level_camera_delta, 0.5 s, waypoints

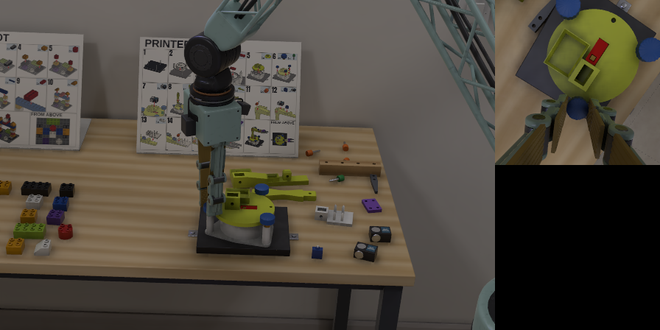R -46 912 1505, 0 100 1, 41 0 -91, 30. Base. Camera 1813, 2 48 88, 100 -4 0

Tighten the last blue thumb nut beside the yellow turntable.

R500500500500524500487 B500500500
